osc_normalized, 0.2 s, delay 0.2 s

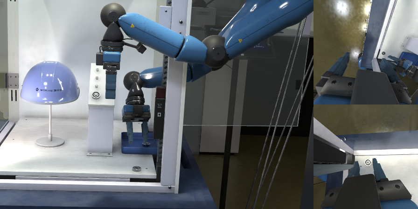R 581 15 110, -9 56 -82, 99 15 0, 41. L 682 215 324, 0 0 -100, 0 -100 0, 94. Camera 678 1667 638, -9 -97 -23, -100 8 6

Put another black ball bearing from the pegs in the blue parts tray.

[0.002, 0.000, -0.119, 0.000, 0.000, 0.000, 0.13, 0.004, -0.001, -0.121, 0.000, 0.000, 0.000, -1.00]
